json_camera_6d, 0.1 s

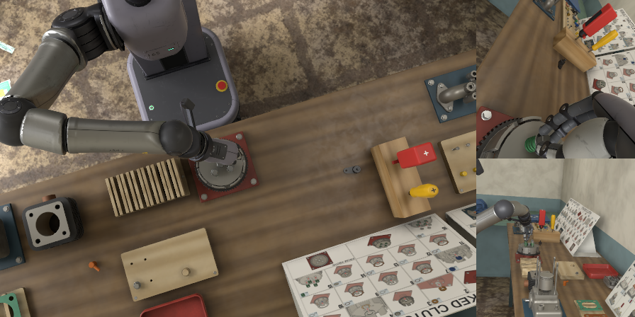R -29 -15 1012, -1 11 99, 98 19 -1, 4, tips 13 30 104, 21 47 105, 5 47 105, -8 35 48. Base. Camera 1122, 0 -11 -99
{"arm": {"position": [-0.029, -0.015, 1.012], "rotation": [0.193, -0.975, 0.109, 0.981, 0.193, -0.010], "gripper": 0.004, "thumb": [0.013, 0.030, 0.104], "index": [0.021, 0.047, 0.105], "middle": [0.005, 0.047, 0.105], "ring": [-0.008, 0.035, 0.048]}, "base": [0.000, 0.000, 0.000]}

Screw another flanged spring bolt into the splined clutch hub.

{"arm": {"position": [-0.030, -0.015, 1.012], "rotation": [0.677, -0.732, 0.077, 0.736, 0.673, -0.072], "gripper": 0.000, "thumb": [0.014, 0.043, 0.099], "index": [0.019, 0.040, 0.102], "middle": [0.005, 0.041, 0.102], "ring": [-0.008, 0.036, 0.047]}, "base": [0.000, 0.000, 0.000]}
